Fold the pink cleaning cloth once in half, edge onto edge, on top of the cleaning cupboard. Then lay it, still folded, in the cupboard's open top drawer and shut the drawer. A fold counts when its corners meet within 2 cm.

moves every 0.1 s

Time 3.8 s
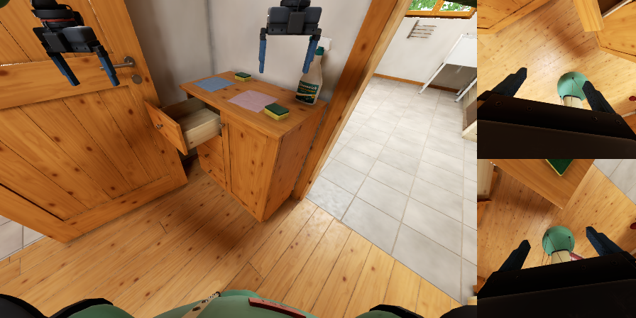C544 R531535373500600500600500499110e646500324 L396544373500600500600500499110e319511275

R501499499500500500492 L501498499500500500493
R499503512501502500500 L511501507502502499500
R496511533502506499484 L527507521504505499485
R494517549503509499500e478506522 L537511531505508499500
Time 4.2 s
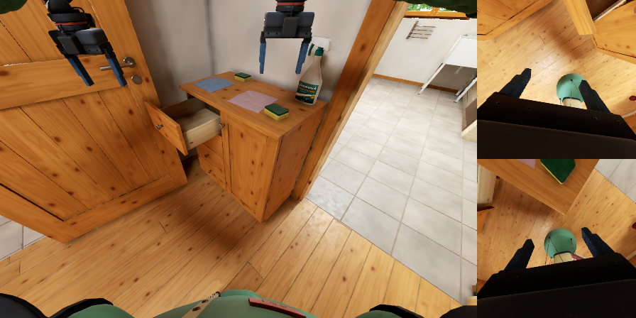C544 R530538382501600501600499493094e644501327 L403546379501600503600499494095e321509279

R493519555504509499492e475505523 L541513535506509498493
R493517553504509499500e474506523 L541511533507508497500
R493515550504509499492e473507523 L540510530507508497493e522488534
R493515551504510499500e472508524 L541510530507508498500e525489536
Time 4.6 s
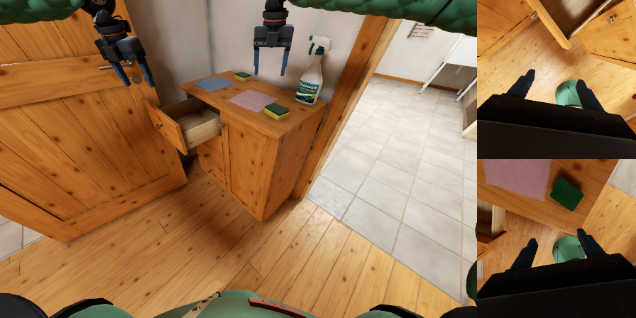C544 R527546404503600505598498480078e634503335 L419551393505599511598497482081e330503291

R493516550505509499492e471509523 L540510531507508498493e525493537
R493517553505509499500e468510524 L542511533507509497500e526496538
R494517553504509499492e466511524 L541511533506509497492e526498537
R493517552504509499500e465512524 L540511532506508498500e527499537
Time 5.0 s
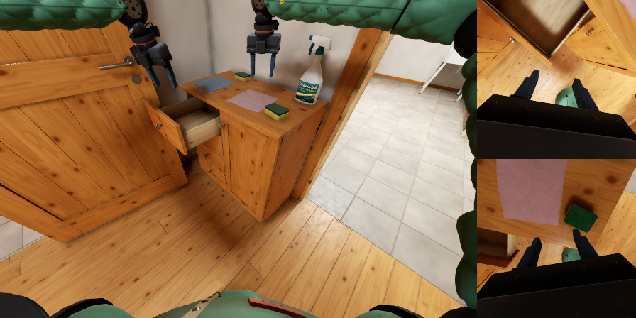C544 R523553427506599509594497467062e622505343 L436557407510598519595496469066e339500305

R493517552505510499492e462513524 L542510532507508498493e529501537
R493516551505510499500e461514523 L541510532507508497500e528503536
R493516552505509499492 L541511532507509497493e529506536
R493516552504509499500 L540510532507508497500e530507535
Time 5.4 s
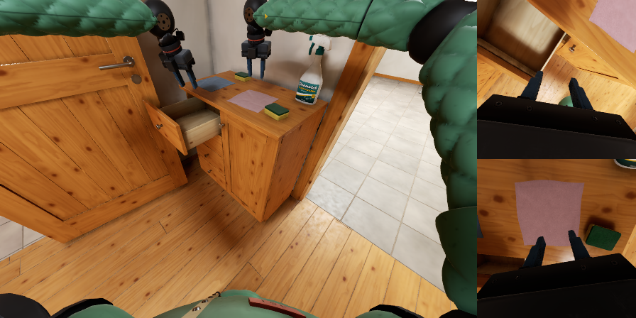C544 R520561449509599513589498454046e608509351 L452562420516595525591496458052e350500318

R493516551504509499492 L541510532507508497492e531509535
R493515552505509498500 L541510532507508498500e532511535
R494516551505509498492 L540510531507508498493e533513535
R493516552505509499500 L541511532507509498500e534515534
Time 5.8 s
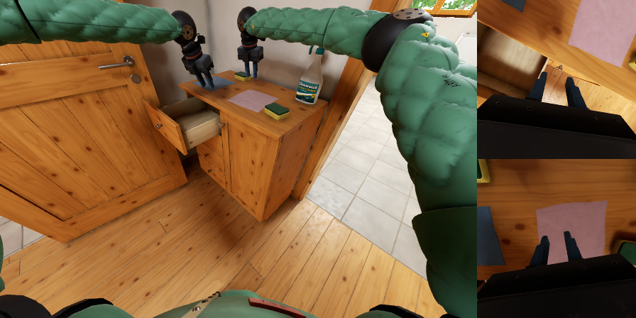C544 R517568468513598516583498444030e589515358 L467566432521593531586497449037e362502330

R493516552505509499500 L541510532507509497493e535516534
R495512538504507499500 L541510532507508497500e535519533
R498505516 L541510532507508497500e536520532
R502498502 L532507523505506498500
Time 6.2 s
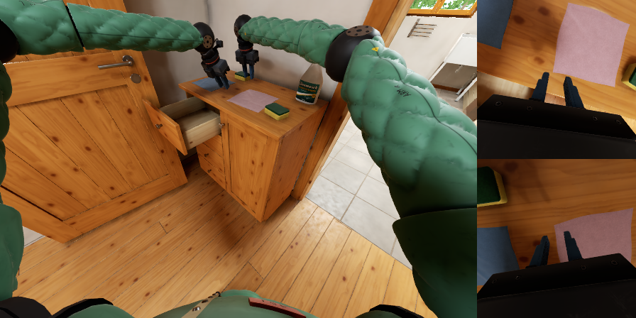C545 R515574483516597518577500437030e571522362 L484572446529589535579499438030e375507341

R502496498501500500500 L517501509
L503497501
R499498498 L498498499501500500500
hold
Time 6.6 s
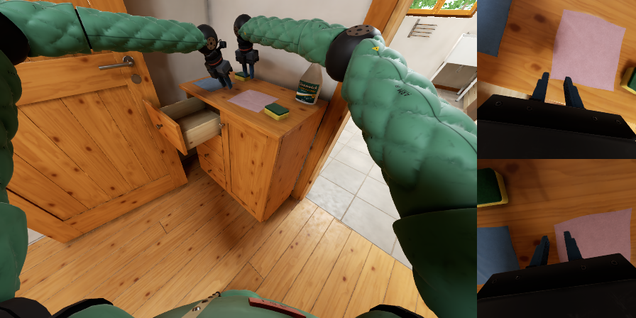C544 R514573483516597519577500437030e571522362 L487573449530588537577500436030e377509343

L501499500
hold
R503498497 L503497499
L503496498
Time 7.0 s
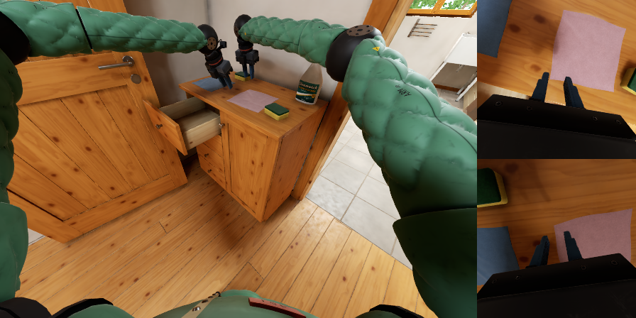C544 R515573483516597519577500436030e571522362 L488573449530588537577500436030e378508343

hold
R501498498 L501498499
hold
R501500499 L501500500
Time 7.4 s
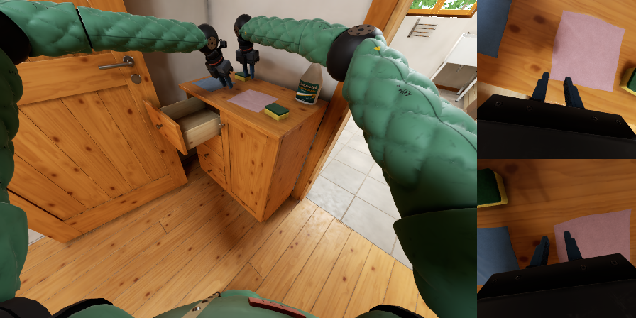C544 R515573483516597519577500437030e571522362 L488573449530588537577500436030e378508343

R501511500 L502510502
R502523502 L502523505
R503531504500501500500 L503531507e510522513
R502529504 L503530507e511519512
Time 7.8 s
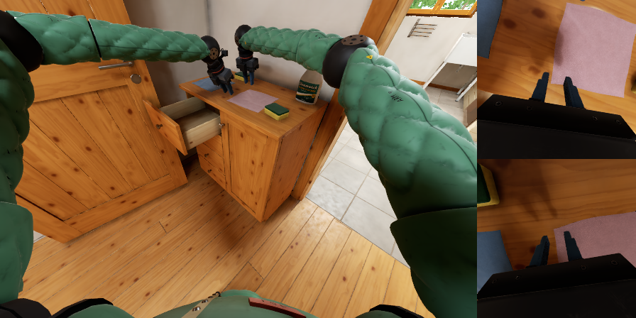C544 R515583485516597519577500436030e571526363 L488583452530588537577500436030e379513346

R502523501 L502524504
R502514499 L502514501
R502505498 L501506499
R501501498
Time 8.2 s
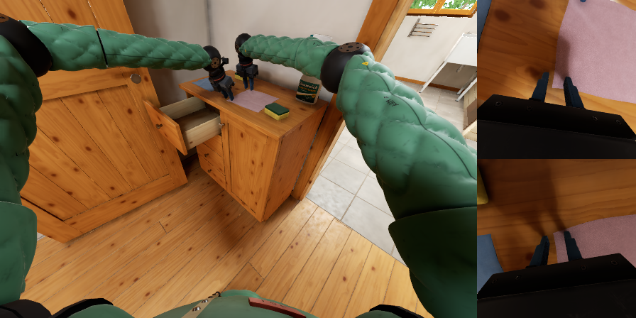C544 R515589485516597519577500436030e571530364 L489589453530588537577500436030e380516347

R501499498
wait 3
L501498498
hold
L500498498
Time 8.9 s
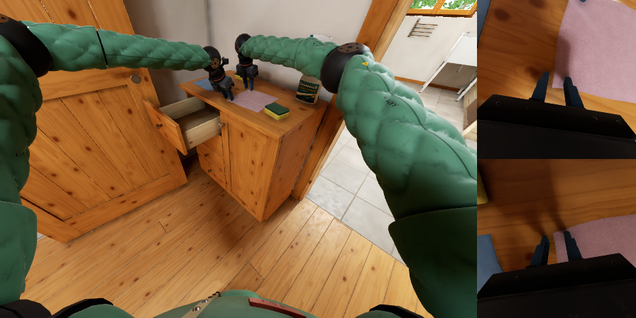C544 R515589485516597519577500436030e571530364 L489589453530588537577500436030e380516347

hold
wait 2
R501499498 L501499499
R501500498 L501500499
hold
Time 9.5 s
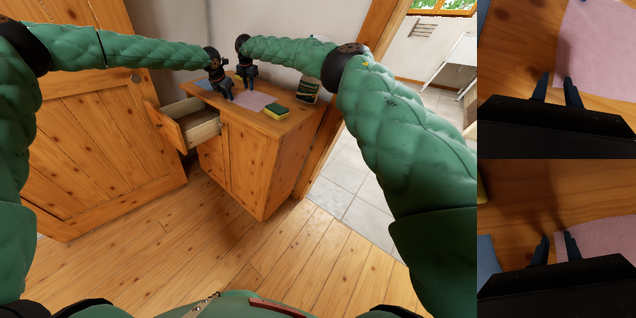C544 R515590485516597519577500436030e571530364 L488589453530588537577500436030e380516347

hold
hold
R501500499 L501500499
hold
R501500498
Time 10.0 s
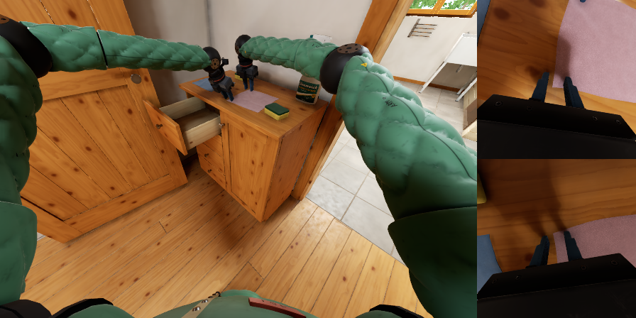C544 R515590485516597519577500436030e571531364 L488589453531588537577500436030e380516347

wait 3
R501500499 L501501499
hold
hold
R501501499
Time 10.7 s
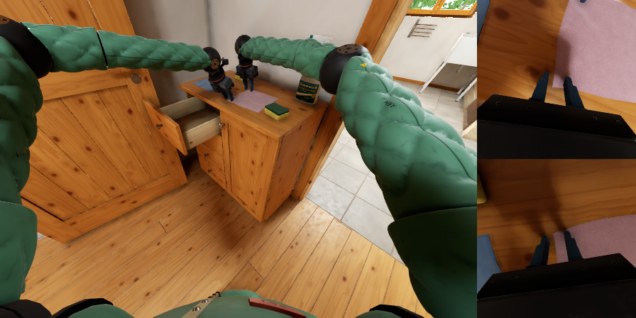C544 R515590486516597519577500436030e571531364 L488589453531588537577500436030e380516348

hold
hold
R501501498500500500470 L501501499500500500470
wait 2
R501501499
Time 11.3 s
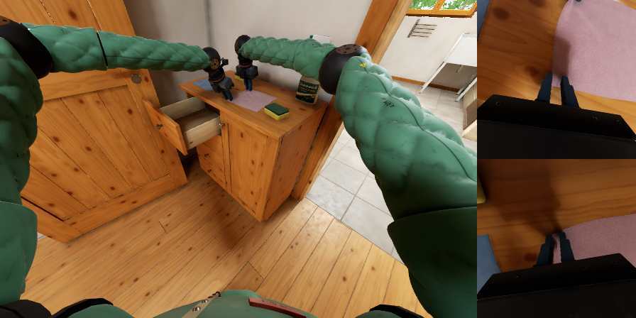C544 R515590486516597519577499436004e570531365 L489589453531588537577499436007e380517348

hold
hold
hold
hold
R506485495502500502500 L505484496501500502500
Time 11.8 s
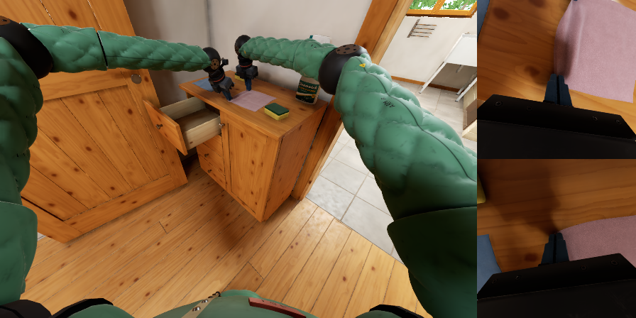C544 R515590486516597519577500436002e570531365 L489589453531588537577500436002e380517348

R510468491503500503500 L510467492502499503500e513483501
R517457486503500504500 L518456486503500504500e517475500
R519460482503500505500 L522459481503500505500
R524469479504500505500 L525468478504500506500
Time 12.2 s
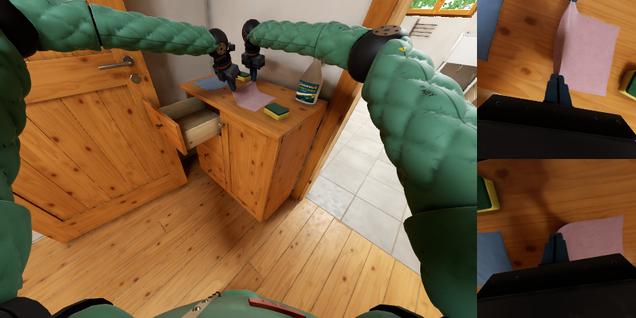C544 R522575480510597524576508436002e585522361 L496573447525588541577507437002e383506346

R527479478504500505500 L529478476504500506500
R529489477504500506500 L531490475504500506500e526484504
R530497476504500507500 L531498474505500506500e528485505
R529506475505500506500 L531505474505500506500e529489506
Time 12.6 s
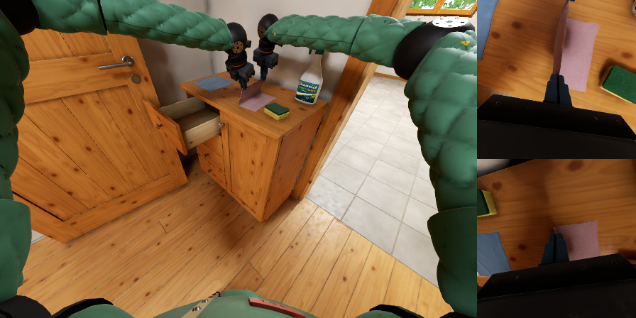C544 R534572470503595530575518437002e607518354 L508570437518586547576518437002e392496345

R526509477504500505500 L527509476504500505500e528494508
R515507485502500504500 L516507485e519500507
L505502495501500501500
R498500499500500500500
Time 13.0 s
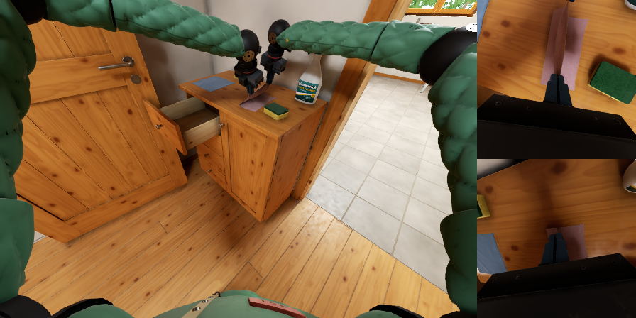C544 R539574466498594533575523437002e620520349 L514573432515586549575523438002e398492346

R499499499 L498499499
R500498499 L499498498
hold
hold
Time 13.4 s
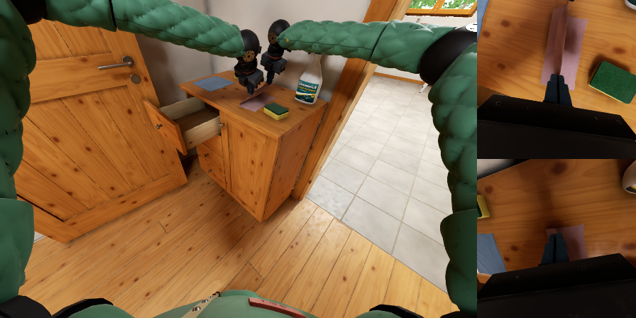C544 R539574466499594533575523438002e620520349 L514573432515586549575523438002e398492346

L498498499
R498499499
hold
L499499498
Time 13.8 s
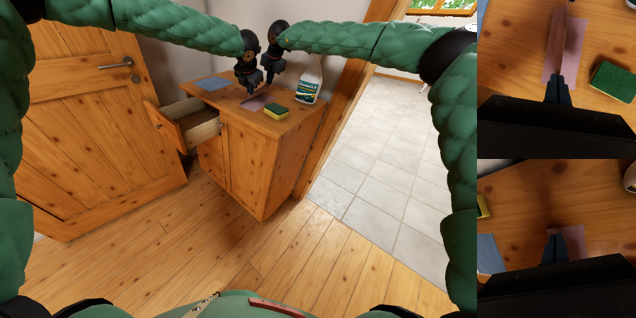C544 R539575466499594533575523438002e620520349 L514573432515586549575523438002e398492345

hold
hold
hold
R505507494502500502500 L504509496502500502500
R511516489504500503500 L509519492504500503500
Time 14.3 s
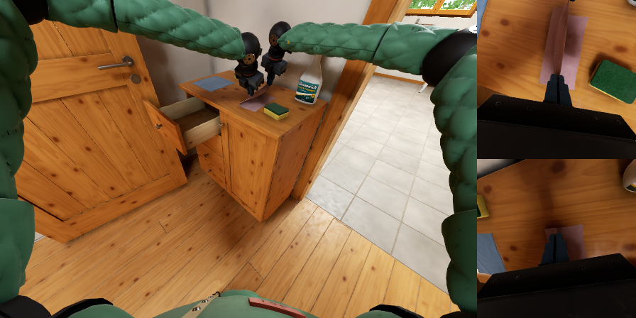C544 R540577464497594535574525438002e622521348 L515576431513585551575525439002e399492346

R515521488504500504500 L512524491504500504500
R512520490e514515496 L510522492503500503500e518508510
R508518493501500502500e506512499 L506520494e514510510
R504516494 L503518494e510512509
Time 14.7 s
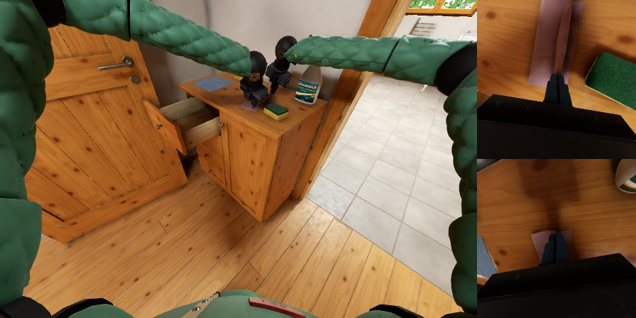C544 R545586461494592538573530439002e630525344 L518586428510584554574530439002e404493349

R501510496 L501510496
R499503498500500500520 L500502498500500500520
hold
hold
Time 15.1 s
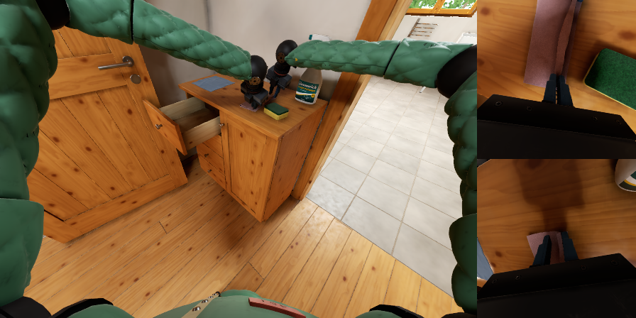C544 R545588461494592538573530439022e631526344 L519587428510584554574530439014e405494349

L500499498
R499498499
hold
hold
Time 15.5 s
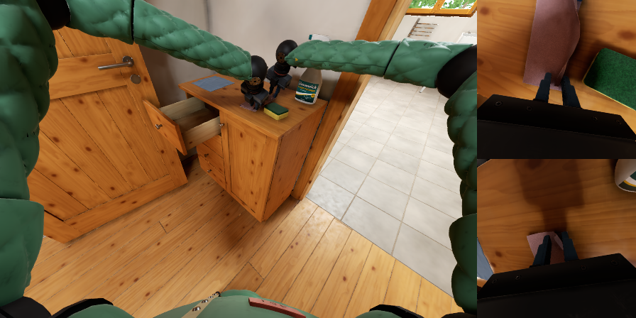C544 R545588461494592538573530439022e631526344 L519587428510584554574530439022e406494349

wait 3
R498498499 L499499500
R497497499
hold
L498498499
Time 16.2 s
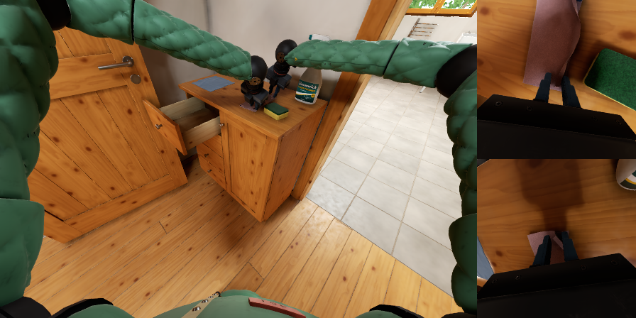C544 R545587461494592538573530439022e631526344 L519588428510584553574530439022e406494349

hold
L499498499
hold
R501489497499499498503 L501489498499500499503
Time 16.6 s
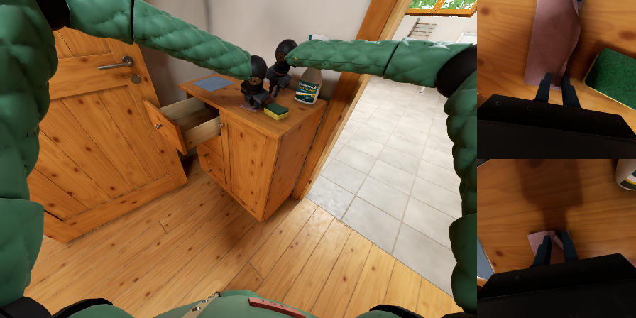C544 R545587461494593537573530439022e631526344 L519587428510584553574529439022e405494349

R505472494498499496500 L504472497498500497500
R510461485495499497512 L504465498497498496500e499498499
R517462473492499499500 L501473501495493495500e505499501
R523471463490498501512 L501486503494487496500e511503505
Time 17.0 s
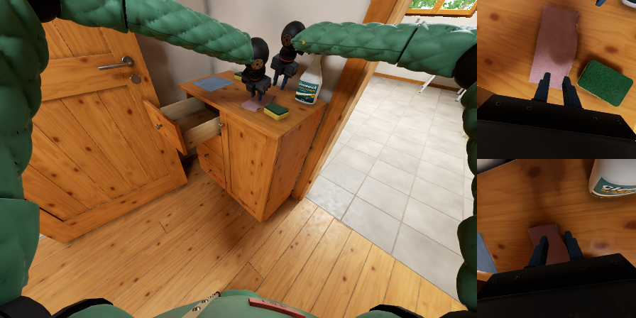C544 R549575455496595531575523438034e634520341 L521577428513586550578523441025e405491347

R528477457489497503500 L500494504494484496500e513506507
R527481455488497504513 L499497503495484497504
R526481453488497504500 L497497502495484497500
R524481451488496504512 L497497502494483497500
